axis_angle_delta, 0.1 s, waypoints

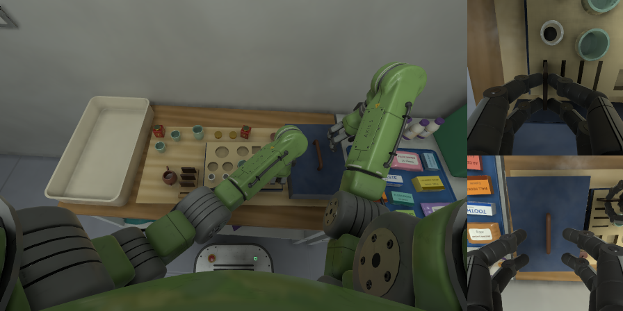R 448 -351 279, 0 0 -100, 0 100 0, 43, tips 18 -30 147, 18 30 147, -18 30 147, -18 -30 147. L 408 -158 102, 0 1 -100, 100 -1 0, 2, tips 18 9 146, 18 -9 147, -18 -8 147, -18 9 146. Base. Head 0 62. Camera 97 -2 861, 47 0 -88, 0 -100 0

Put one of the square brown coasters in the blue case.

right position: 0.0 -0.1 0.0; rotation: -0.62 -0.76 0.17 0.1; gripper: 4.4; thumb: 0.0 -0.1 -0.1; index: 0.0 0.1 0.0; middle: 0.0 0.1 0.0; ring: 0.0 0.1 0.0
left position: 0.0 0.0 -2.0; rotation: -0.48 0.38 -0.79 0.5; gripper: 0.0; thumb: 0.0 -0.5 -0.2; index: 0.0 0.8 -0.4; middle: 0.0 0.9 -0.4; ring: 0.0 -0.8 -0.3
base: 0.1 0.0 0.0
head: 0.2 -0.1
